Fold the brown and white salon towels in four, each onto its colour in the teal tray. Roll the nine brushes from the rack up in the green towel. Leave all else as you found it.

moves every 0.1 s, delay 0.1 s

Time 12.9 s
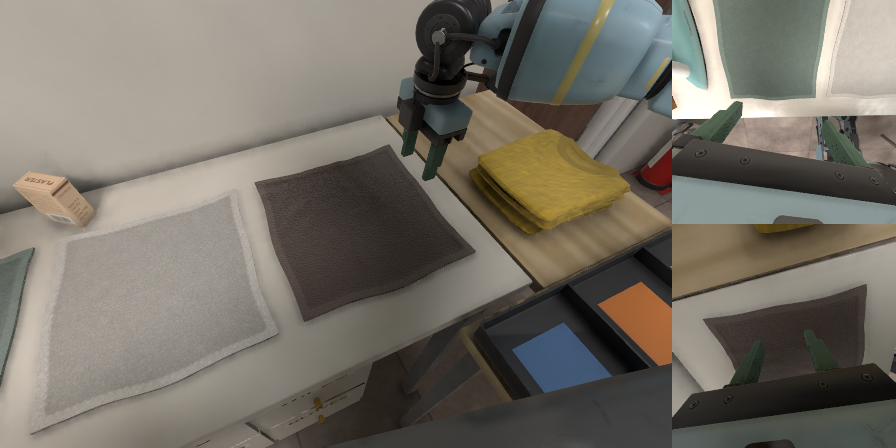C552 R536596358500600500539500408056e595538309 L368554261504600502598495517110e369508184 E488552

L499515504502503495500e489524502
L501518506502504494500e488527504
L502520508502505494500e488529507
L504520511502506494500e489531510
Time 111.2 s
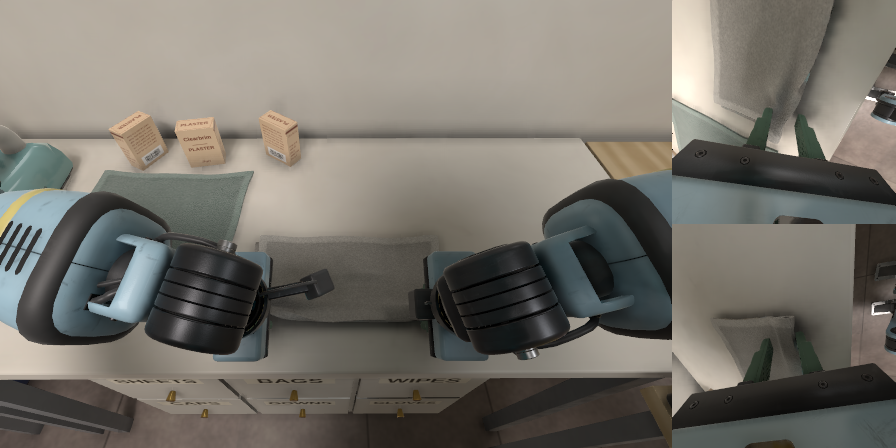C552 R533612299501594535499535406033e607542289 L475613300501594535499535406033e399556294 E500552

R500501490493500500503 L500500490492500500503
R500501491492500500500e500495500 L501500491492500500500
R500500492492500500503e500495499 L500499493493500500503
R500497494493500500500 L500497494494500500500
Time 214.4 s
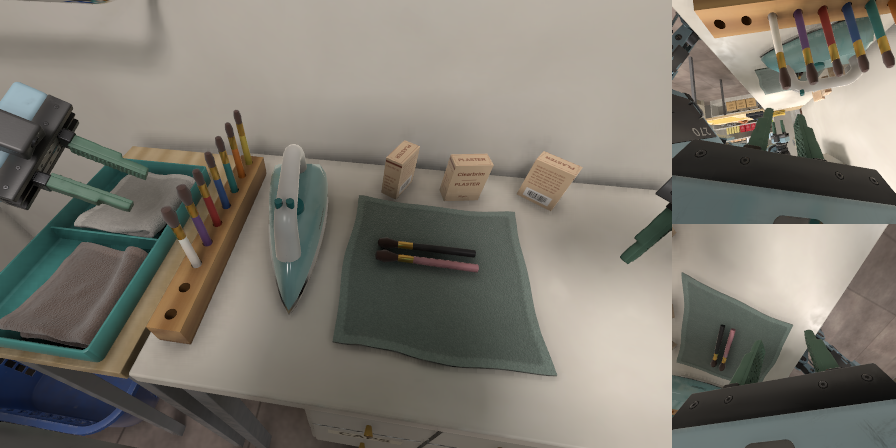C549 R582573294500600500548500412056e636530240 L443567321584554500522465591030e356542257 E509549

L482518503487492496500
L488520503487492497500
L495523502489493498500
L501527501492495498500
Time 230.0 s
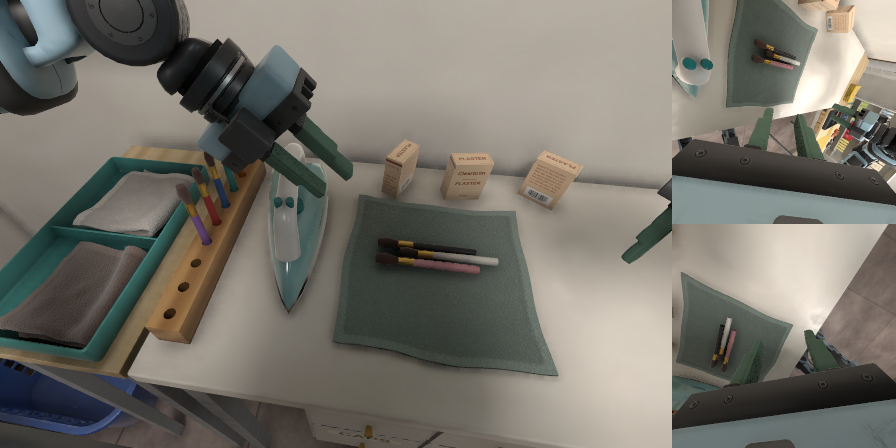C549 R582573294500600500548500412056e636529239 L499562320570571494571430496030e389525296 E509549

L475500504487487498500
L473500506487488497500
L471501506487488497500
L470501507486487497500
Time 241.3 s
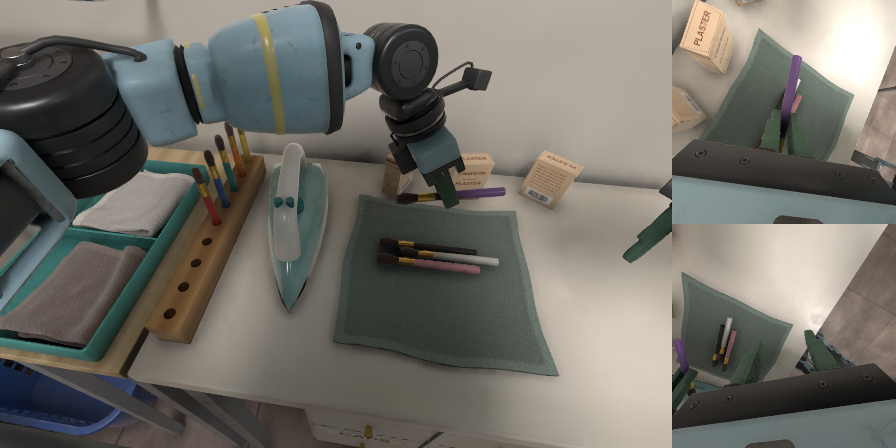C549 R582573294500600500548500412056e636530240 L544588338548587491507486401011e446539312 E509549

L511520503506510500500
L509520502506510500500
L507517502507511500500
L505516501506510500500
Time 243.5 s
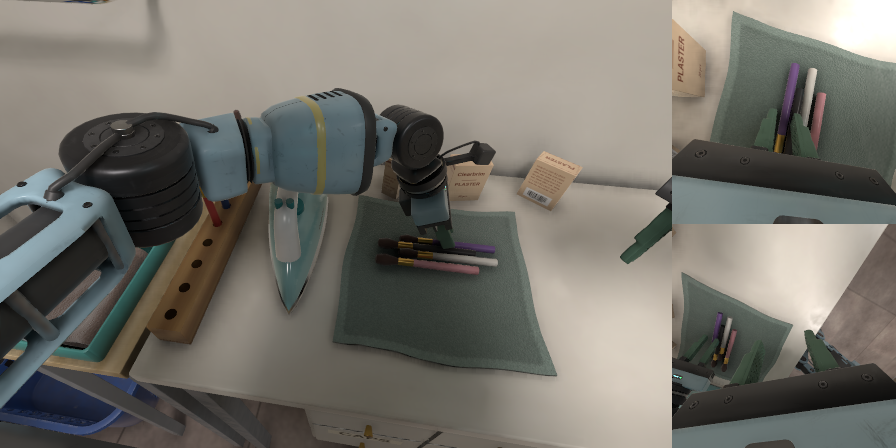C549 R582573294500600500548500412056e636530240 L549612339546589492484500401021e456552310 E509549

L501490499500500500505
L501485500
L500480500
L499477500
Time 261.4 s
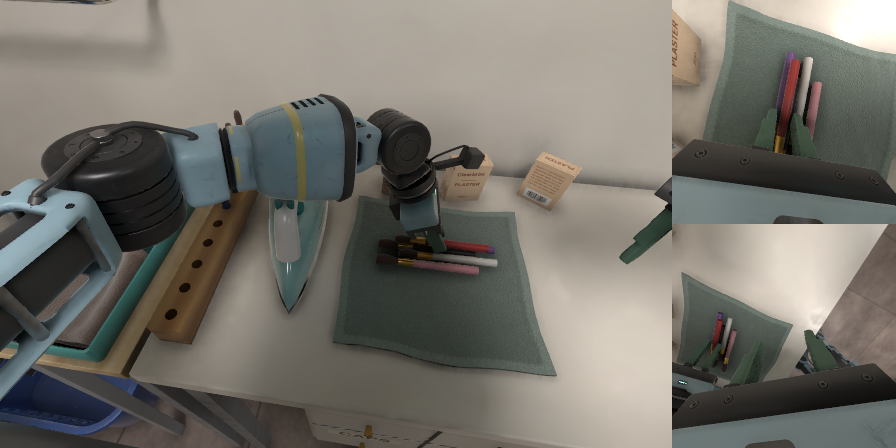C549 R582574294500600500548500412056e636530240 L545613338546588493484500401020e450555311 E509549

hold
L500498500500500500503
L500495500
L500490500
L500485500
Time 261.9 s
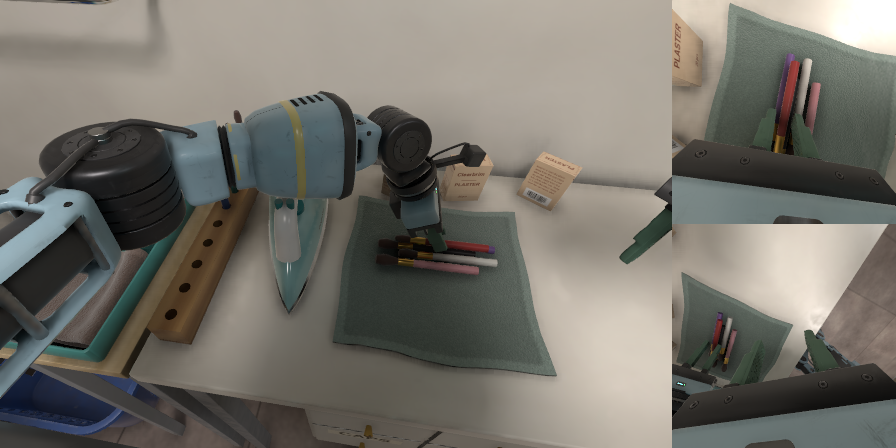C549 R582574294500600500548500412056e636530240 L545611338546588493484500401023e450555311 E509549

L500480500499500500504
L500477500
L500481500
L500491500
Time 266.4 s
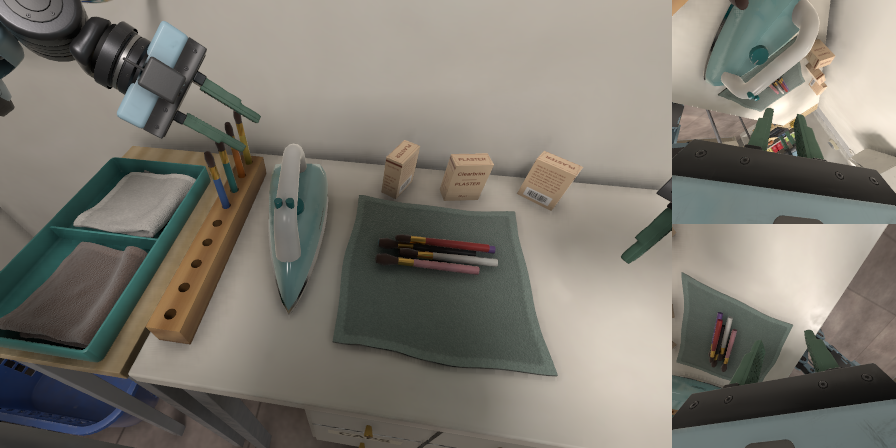C549 R582573294500600500548500412056e636530240 L472562344579561502547438563030e376539288 E509549

L474502513488488497500e492499491
L474502511489488497500
L475503509489488497500
L476505508488489497500
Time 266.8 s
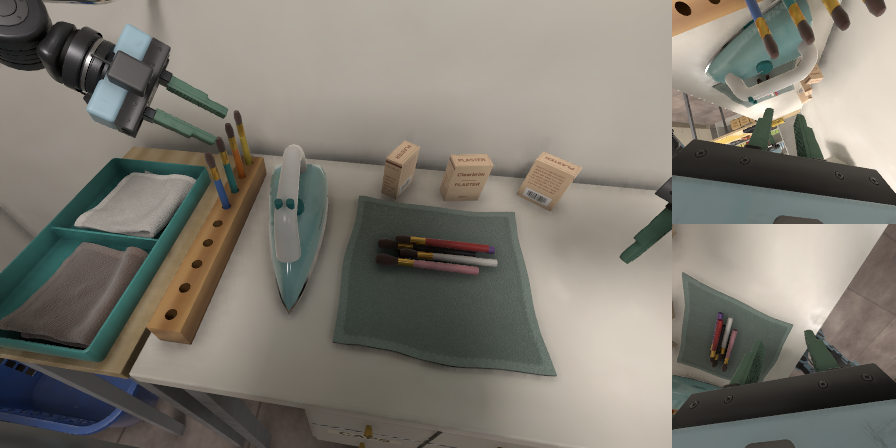C549 R582574294500600500548500412056e636530240 L461564350581558506531449580030e372540284 E509549

L476506507488490496500
L475508505488491495500
L474512503488492495500
L476515503488492495500
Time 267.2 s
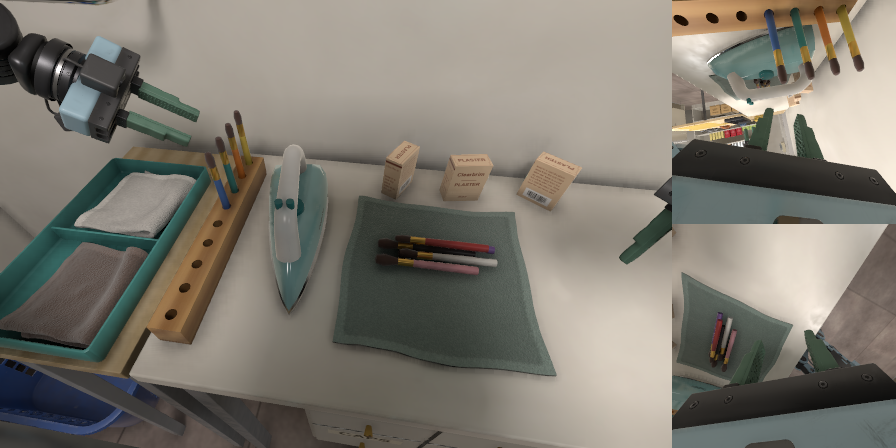C549 R582574294500600500548500412056e636531240 L450566353583555508515463592030e369542280 E509549

L481518503487492495500
L488520502488492495500
L495523501490493496500
L501527500491495497500
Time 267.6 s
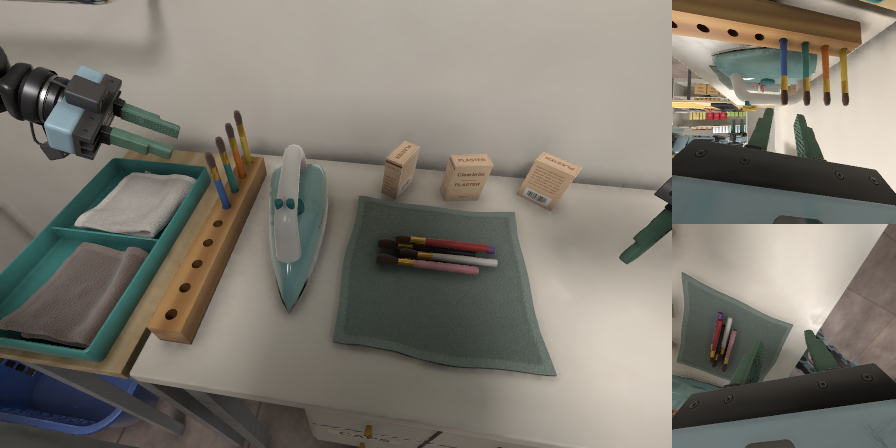C549 R582574294500600500548500412056e636530240 L442574354586550509501481598030e367545277 E509549

L505530500492496498500e502506503
L507531500493496498500
L508526501493496498500
L508522501493496498500
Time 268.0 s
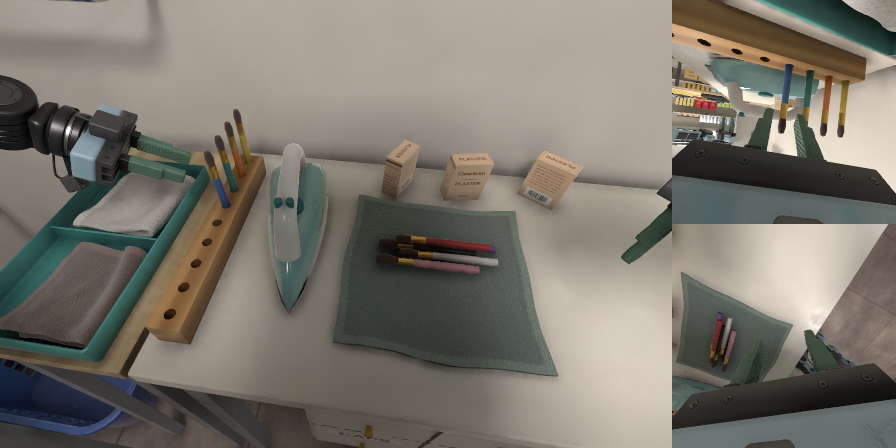C549 R582573294500600500548500412056e636530240 L443586354588547509494493600030e367548278 E509549

L508516500496497499500e503511503
L508511500e503511502
L509508501e504508503
L510507501e504506504
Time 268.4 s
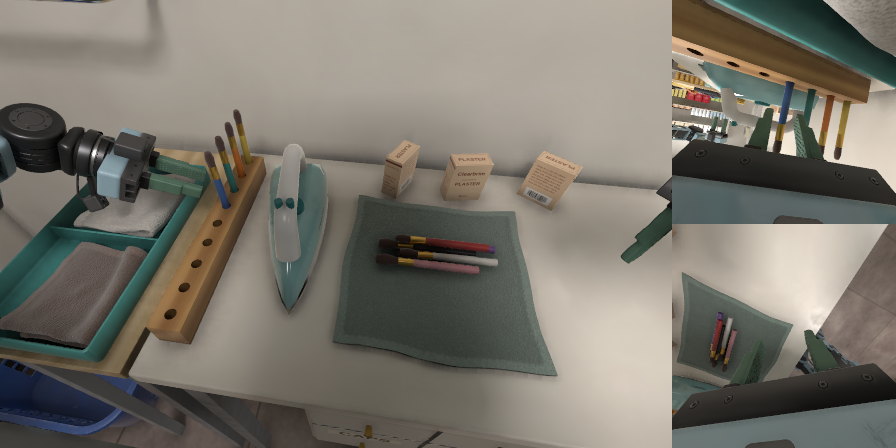C549 R582573294500600500548500412056e636530240 L447594354588547509490500599030e369553279 E509549

L511506501
L510504501
L506502501
hold
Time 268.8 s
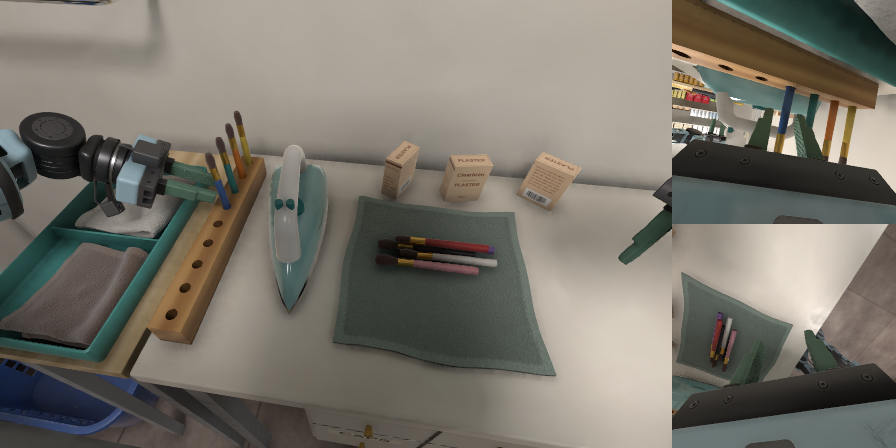C549 R582574294500600500548500413056e636531240 L451597355588547509490500599030e371555281 E509549

L500500500
hold
L501500500
L505500501
L509501501
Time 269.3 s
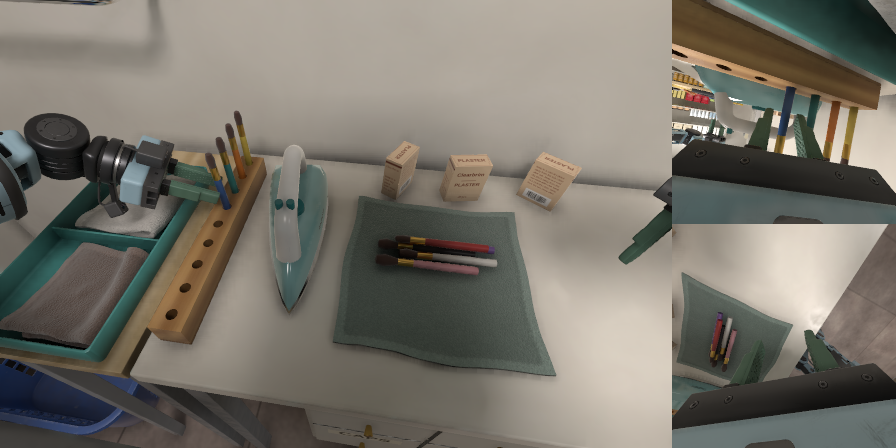C549 R582574294500600500548500412056e636531240 L452597355588547509490500599030e371555281 E509549

L507501501
hold
L500500500
hold
L500500500500500500491
hold
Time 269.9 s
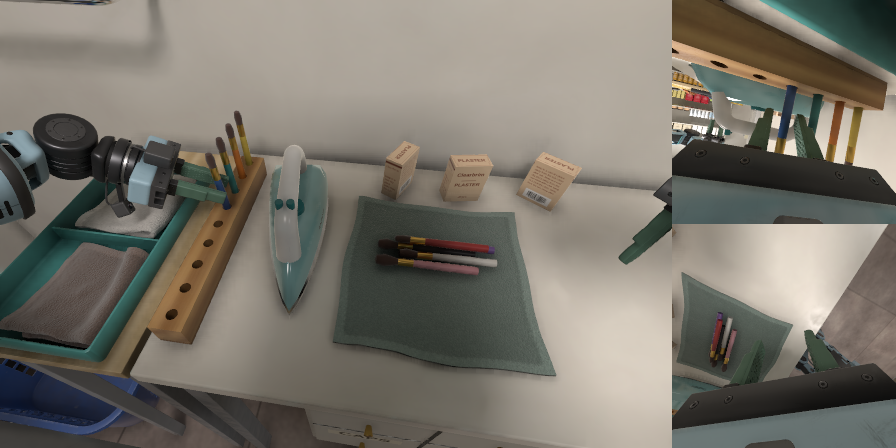C549 R582574294500600500548500412056e636531240 L454597355588547509490500599030e372556283 E509549

hold
hold
L500500500500500500492
hold
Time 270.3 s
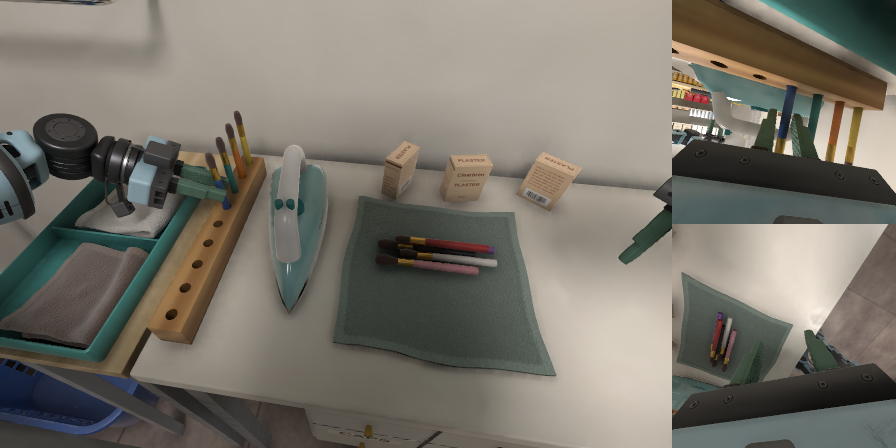C549 R582574294500600500548500412056e636531240 L454597355588547509490500599021e372556283 E509549

L500500500500500500494
hold
hold
hold
L500495500500500500496
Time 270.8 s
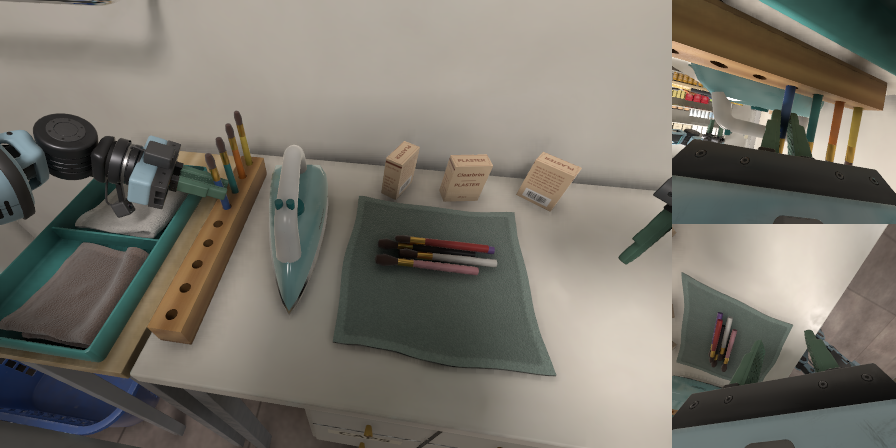C549 R582574294500600500548500412056e636531240 L454597355588547509490500599011e372556283 E509549

L500490500
L500487500
L500486499
L500484499
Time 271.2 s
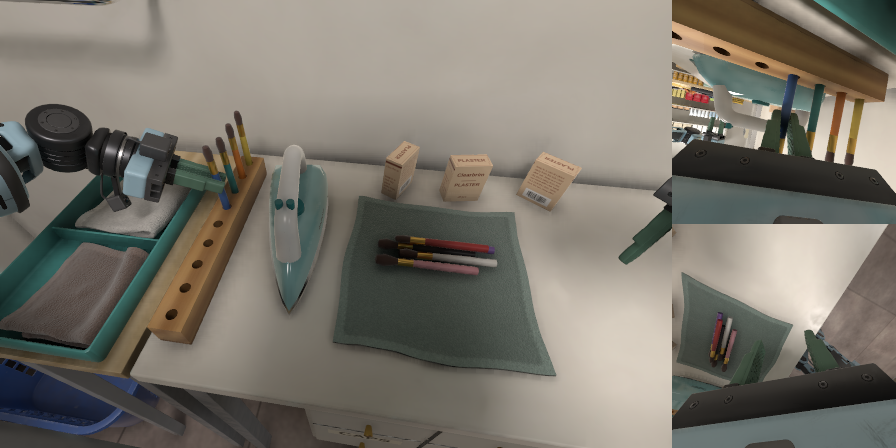C549 R582574294500600500548500412056e636531240 L454593355588547509490500599011e372555282 E509549

L500482500
L500480500
L500479500500501500500
L503476499504503502500
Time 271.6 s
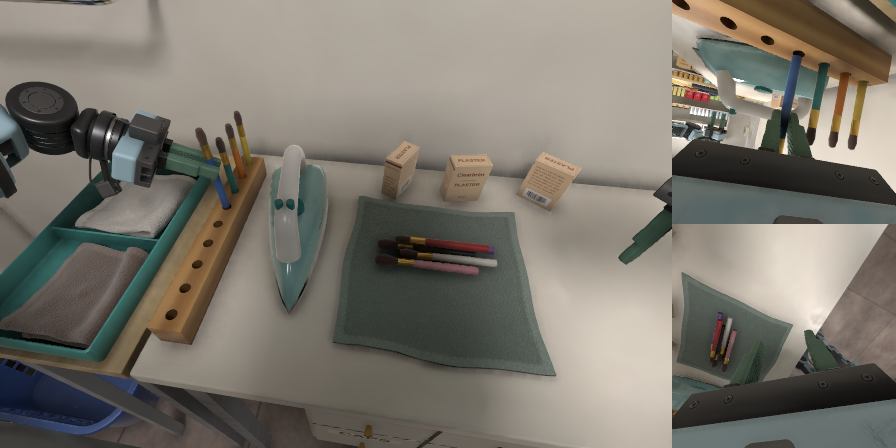C549 R582574294500600500548500412056e636531240 L454585355588547509490500599011e371552282 E509549

L508472497509505504500
L514467495511507505500e501485502
L518467493511507505500e503484505
L520472492511507504500e504487505
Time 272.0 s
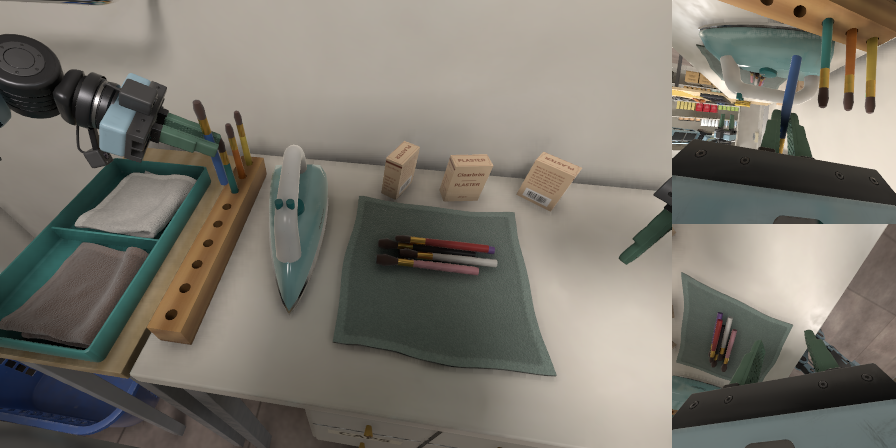C549 R582574294500600500548500413056e636530240 L458572353586550508498486599011e371547282 E509549

L520479492511507504500
L519486492512509504500
L517495491512511504500
L517496491513513503500
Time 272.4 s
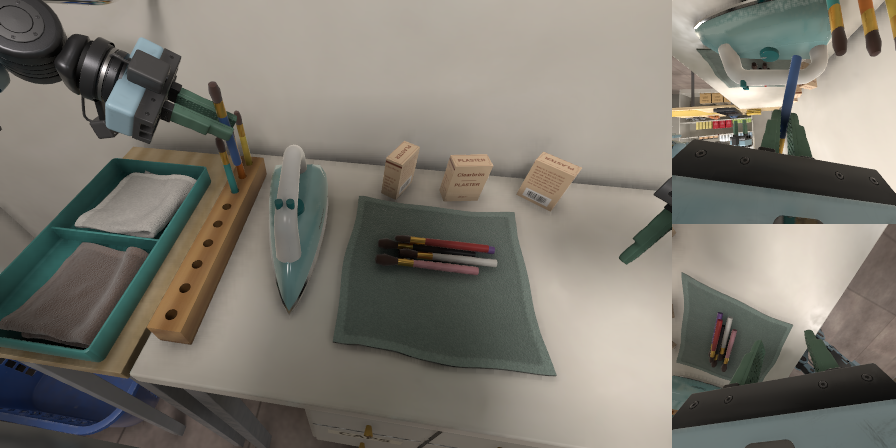C549 R582574294500600500548500412056e636530240 L467564350584554507512470595011e373543285 E509549

L517497491514513503500
L517498489513512503500
L516498489513512503500
L517498489513513504500
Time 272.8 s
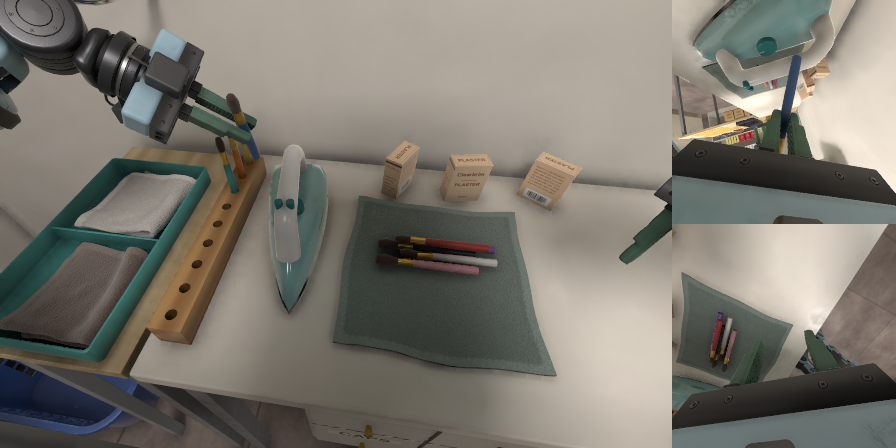C549 R582574294500600500548500412056e636530240 L474563345582557503530453583011e376542288 E509549

L517499488513513504500
L517499489514512503500
L517499489514512503500e508494507
L517499489513513503500
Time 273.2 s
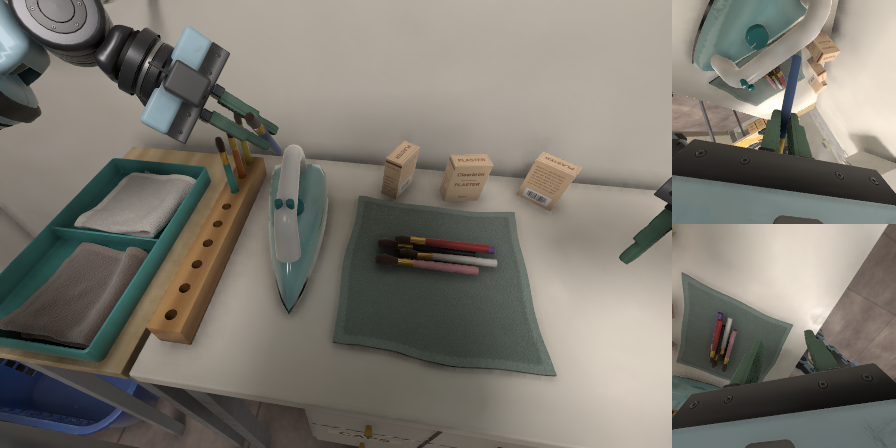C549 R582574294500600500548500412056e636530240 L481562340579561500547439564011e379542291 E509549

L517499490513513504500
L517500490513512504500
L518500491513512503500
L517500492513512503500
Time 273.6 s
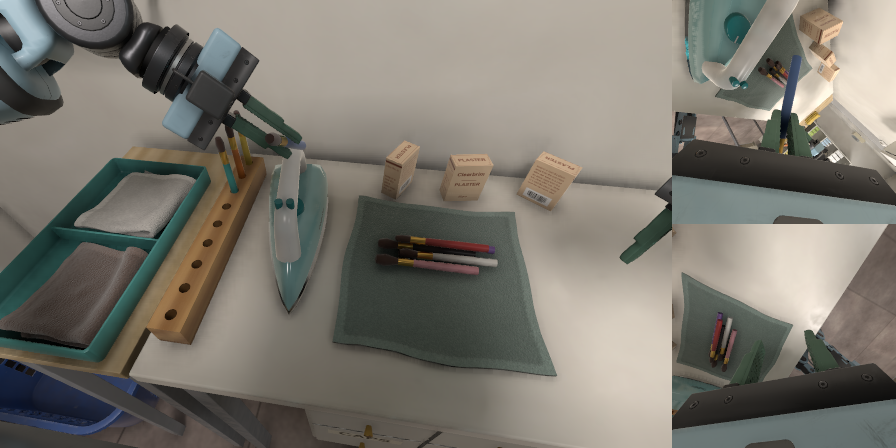C549 R582574294500600500548500412056e636530240 L489562335575566498561432541011e384540294 E509549

L517500493513513503500
L517500495514513503500
L517501496513512503500
L518501496512513503500e516495510
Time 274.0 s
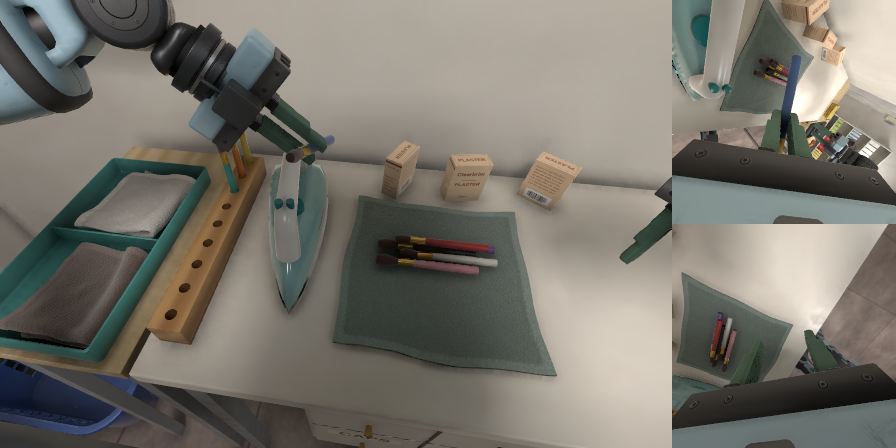C549 R582574294500600500548500412056e636530240 L496562333572569497569429513011e389539298 E509549

L518501496511515503500e517495510
L517502496511515502500
L517503497511515502500
L517506497511515502500
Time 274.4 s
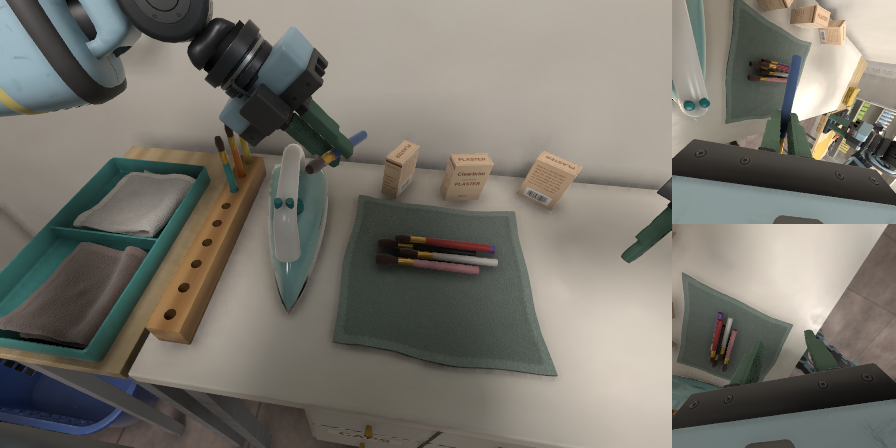C549 R582573294500600500548500412056e636530240 L504563331568573494571432486011e396537303 E509549

L518507498511515502500
L517508497511515502500
L517508497510515502500
L517508497511515502500
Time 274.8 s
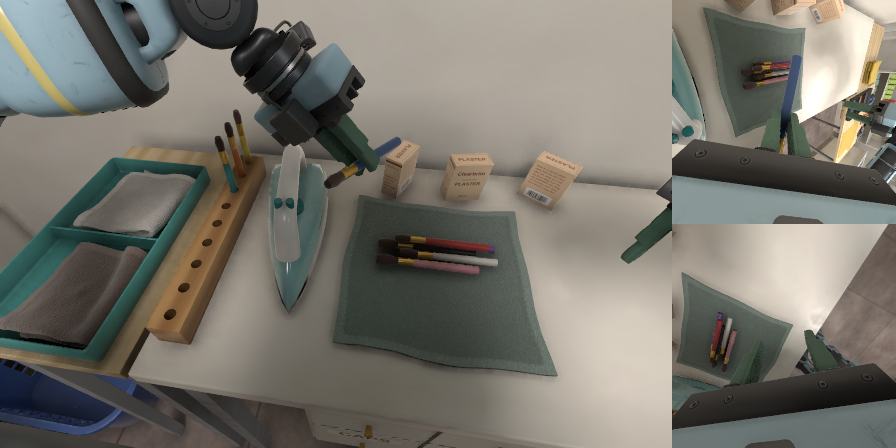C549 R582573294500600500548500412056e636530240 L512566330564576491567438459011e405538306 E509549

L517510497511515502500e518499506
L516511497511515502500
L516511498511515502500
L517512498511515503500
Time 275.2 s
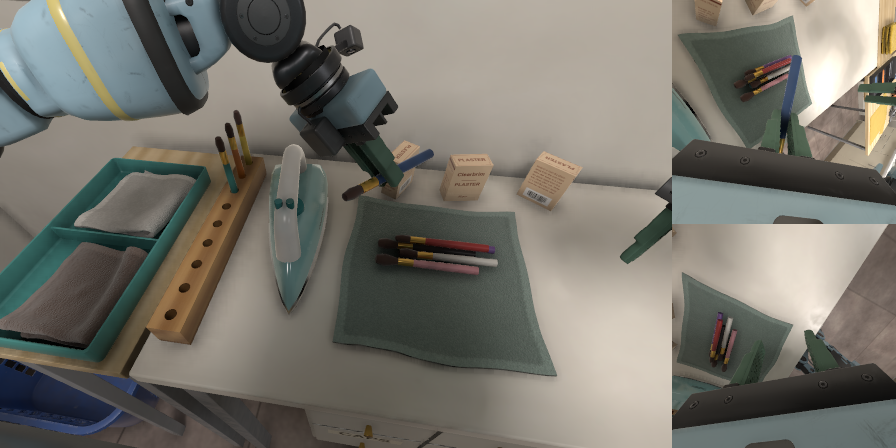C549 R582573294500600500548500412056e636530240 L519570328560579489556449435011e413539309 E509549

L517512498511515502500
L517513499510515502500
L516514499511515502500
L516514499511515502500
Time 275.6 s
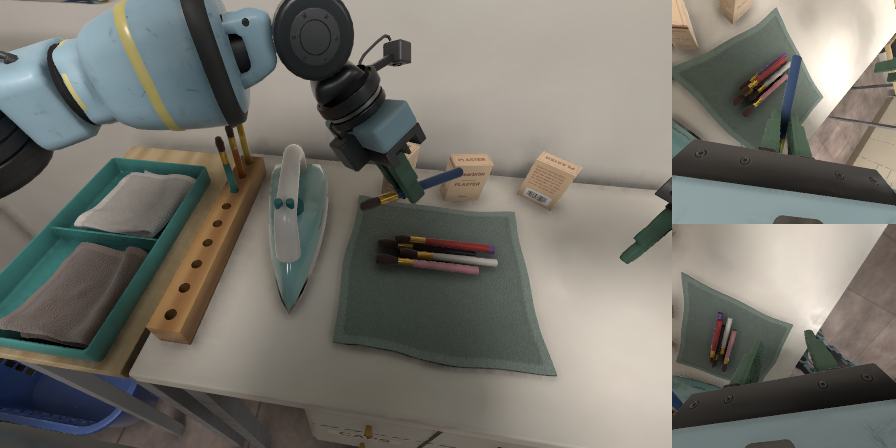C549 R582573294500600500548500412056e636530240 L526576328554583489540462416011e422540311 E509549

L517514500511515502500
L517515500511515502500e521500502
L515514500510514502500
L509508500506508501500
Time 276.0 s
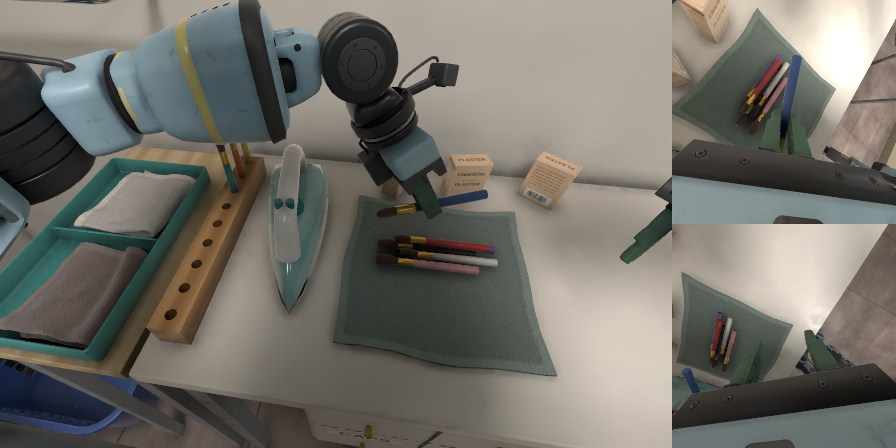C549 R582573294500600500548500412056e636530240 L533582327550586491520478404011e431542312 E509549

L503503501
L500500501501500500500
hold
L501501500500501500500
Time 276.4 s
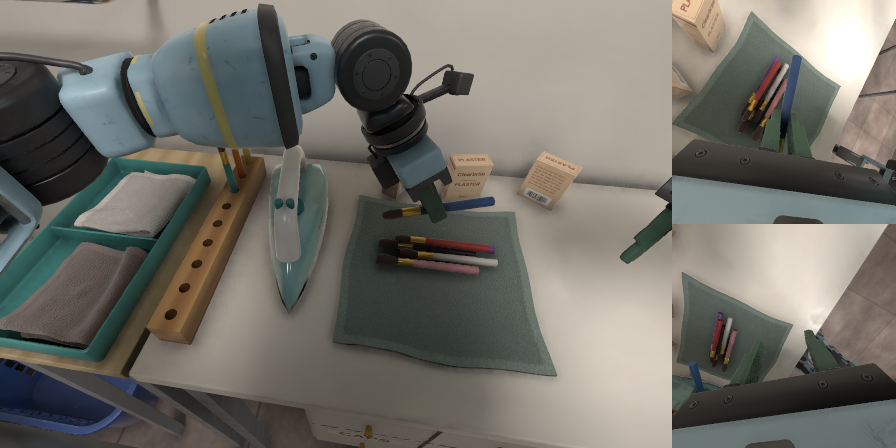C549 R582573294500600500548500413056e636530240 L535584328549587492516482403011e434542313 E509549

L506510501502505500500
L512518503505509500500
L515522504506510500500
L514522503506510500500
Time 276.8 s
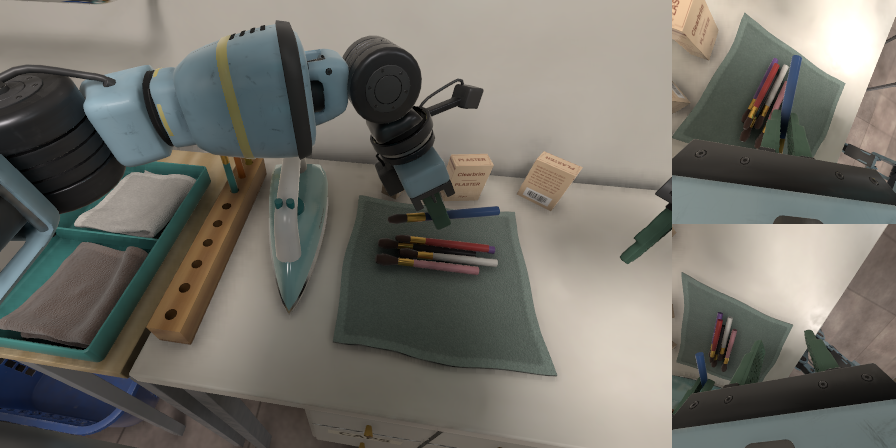C549 R582573294500600500548500412056e636530240 L539589328548587492507487401011e437544313 E509549

L512520503506510500500
L510519503506510500500
L507518503506511500500
L504517501506510500500
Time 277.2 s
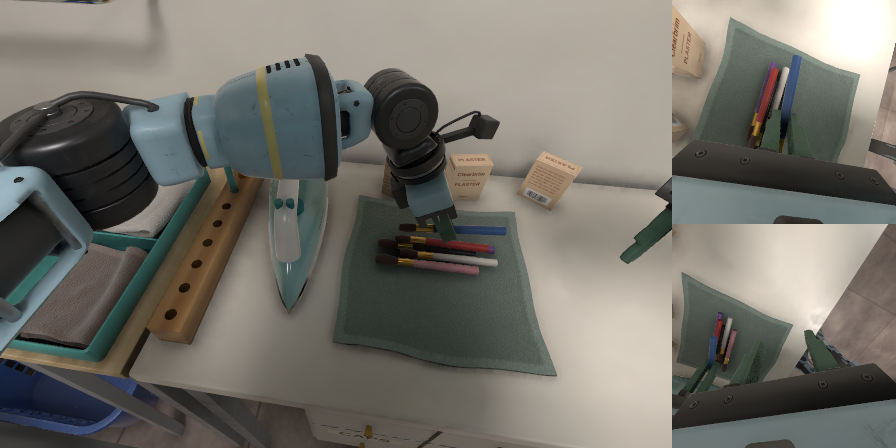C549 R582573294500600500548500412056e636530240 L543598330547588492491495400011e443549312 E509549

L501515501504506500500e502504500
L500515500
L500514500
L500513500
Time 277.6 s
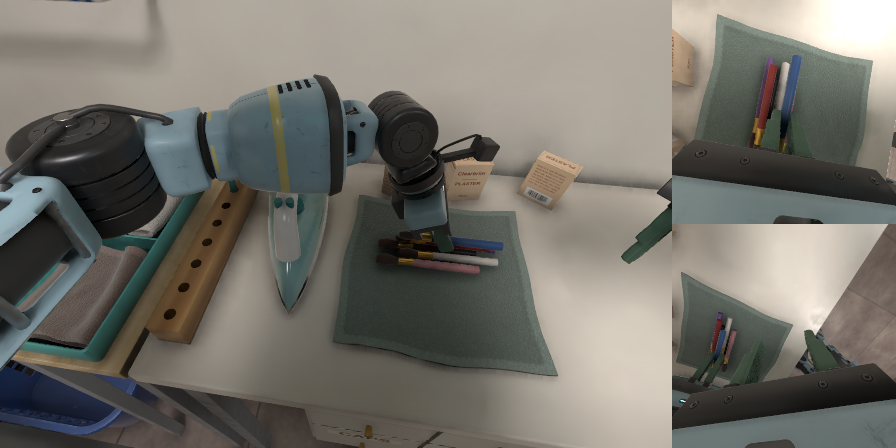C549 R582573294500600500548500412056e636530240 L544604330546588492484500401011e445552312 E509549

L500513500
L500513500
L500512500
L500510500
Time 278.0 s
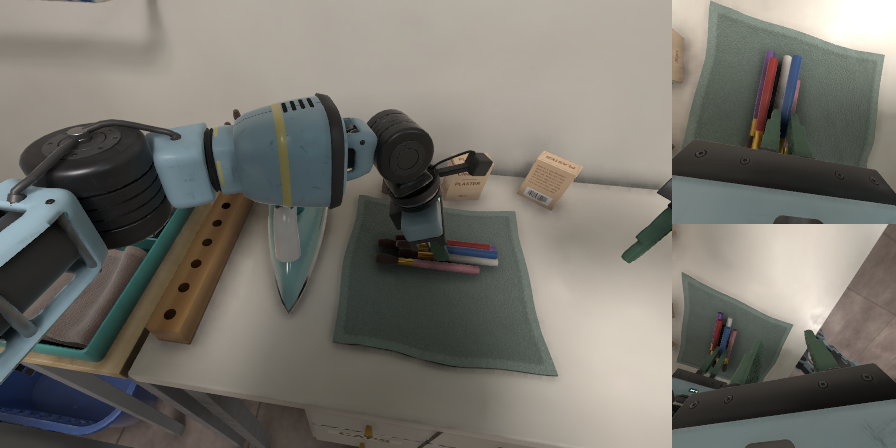C549 R582573294500600500548500412056e636530240 L544610330546589492484500401011e445555311 E509549

L500505500
hold
hold
L500500500500500500515
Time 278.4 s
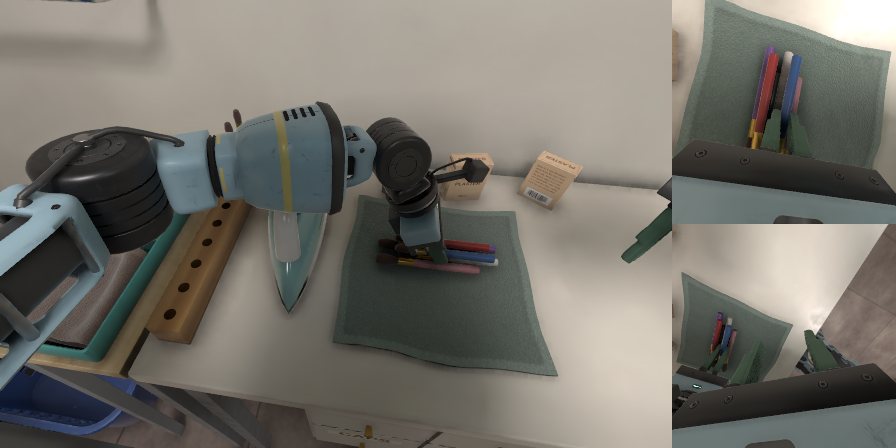C549 R582573294500600500548500412056e636530240 L544612330546589492484500401011e445557311 E509549

hold
hold
L500500500500500500495
hold
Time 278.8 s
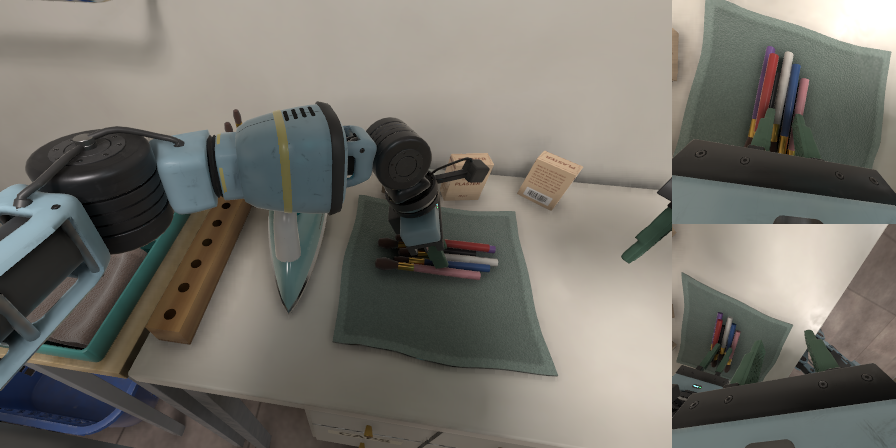C549 R582573294500600500548500412056e636530240 L544612330546589492484500401026e445557311 E509549

hold
L500498500
L500495500
L500491500500500500505
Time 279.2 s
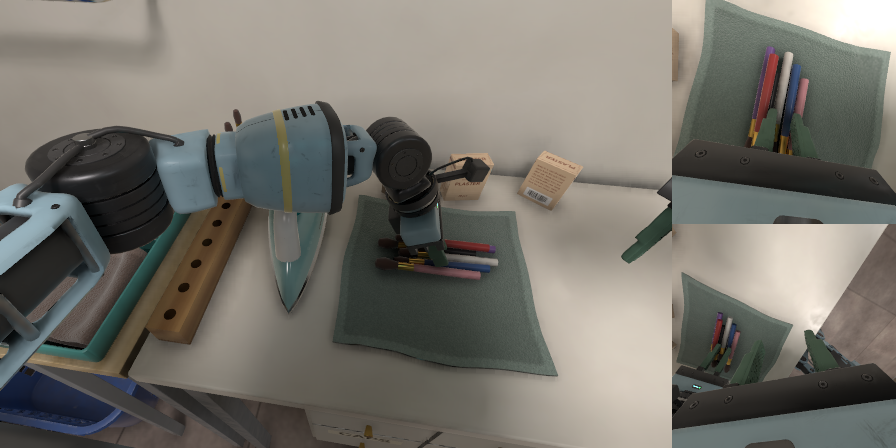C549 R582573294500600500548500412056e636530240 L544611330546589492484500401021e445557311 E509549

L500485500
L500480500500500500505
L499477500e499485501
L499481500e499486501
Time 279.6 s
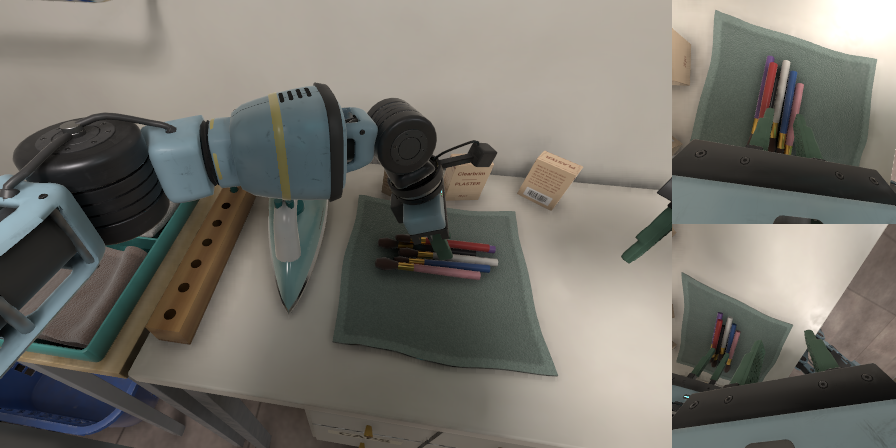C549 R582573294500600500548500412056e636530240 L544605330546589492484500401028e445554312 E509549

L500490500
hold
hold
hold
L494487498497494500500
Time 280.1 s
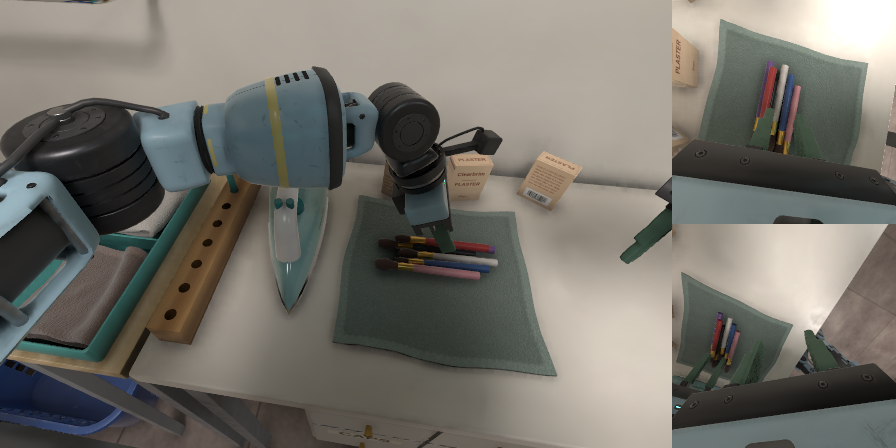C549 R582573294500600500548500413056e636530240 L544601330546589492484500401028e445551312 E509549

L488474496493488500504
L485469495492486500500
L485472495492486500500
L485475497492486500500
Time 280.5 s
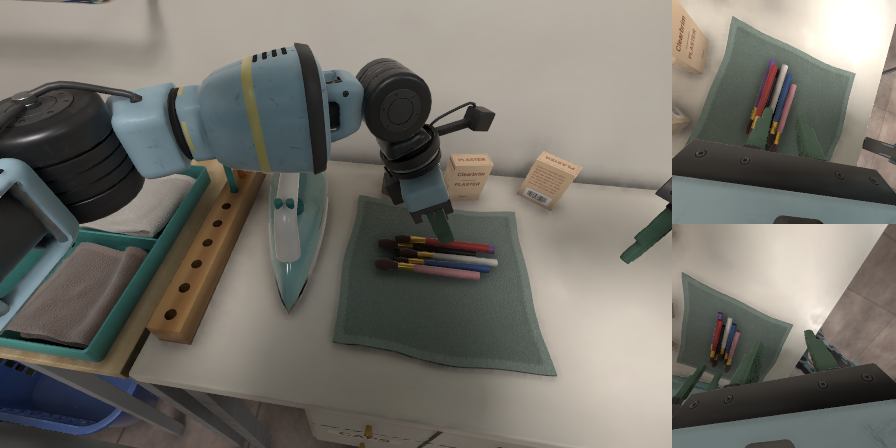C549 R582573294500600500548500412056e636530240 L540592328547588492498492400032e440547313 E509549

L484479499491486500500e483487500
L484482499490485499500
L485484500490485498503
L485485500489485498500
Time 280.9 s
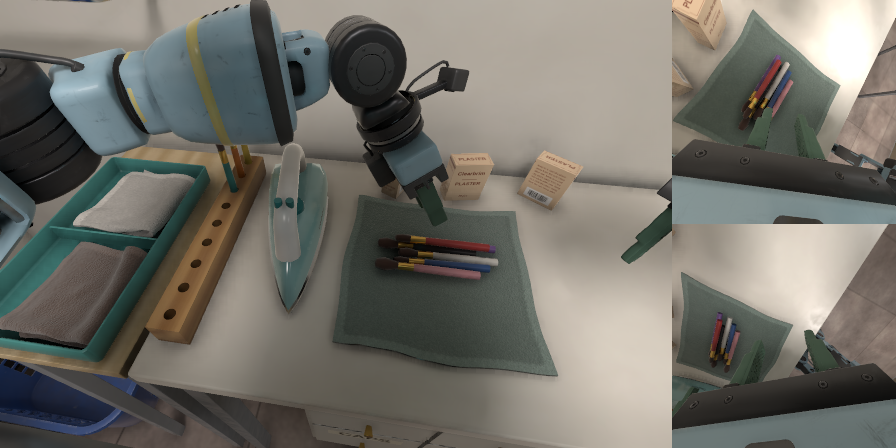C549 R582573294500600500548500412056e636530240 L533582327549587491520479404032e431541312 E509549

L485486501489485498495
L485486501489485498500
L485486501489485497500
L485487501489484497500
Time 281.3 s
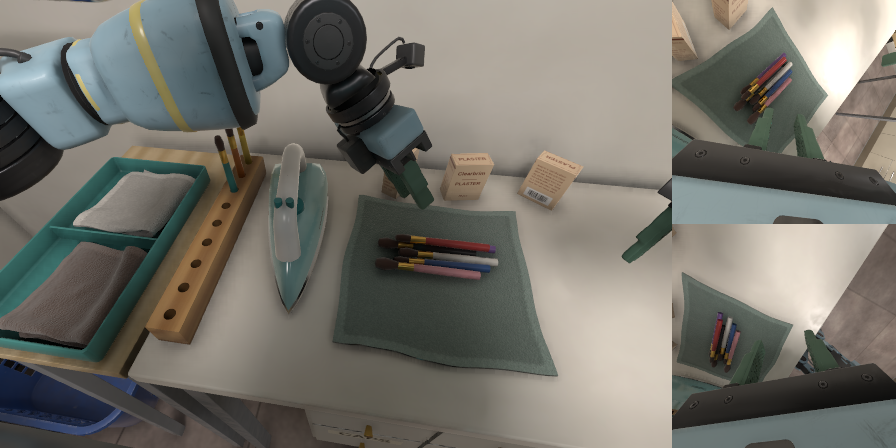C549 R582573294500600500548500412056e636530240 L526576328554583489540464416030e423540312 E509549

L485488501489485498500e481494495
L485488501489485498500
L485488502489485498500
L484491502489485498500
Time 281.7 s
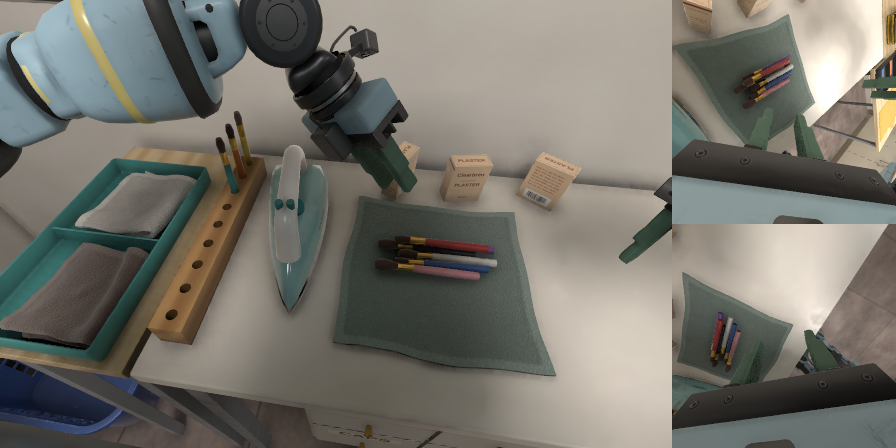C549 R582574294500600501548501412056e636531240 L520571329560580490556449434030e415539310 E509549

L484489502490485498500
L483491502489484498500
L483491502489484498500
L482492503489485498500
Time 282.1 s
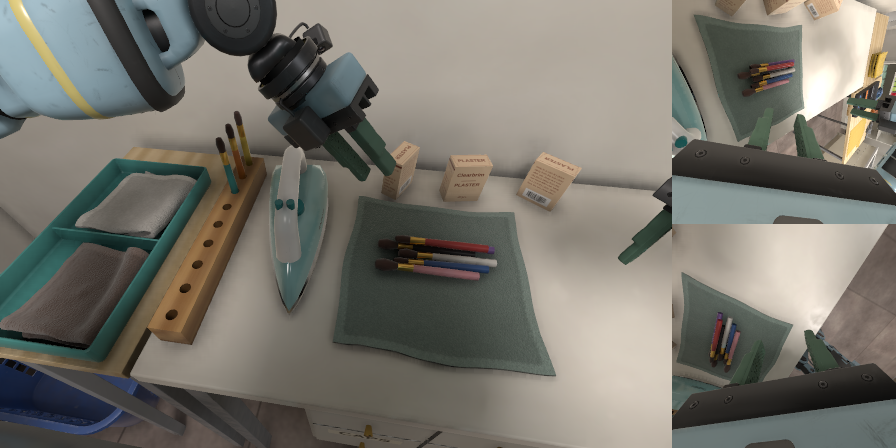C549 R582574294500600500548500412056e636531240 L513567330564576491567439458030e406539307 E509549

L482493503489485498500
L482496503489485498500e480496490
L482497503490485497500
L481497504490485497500
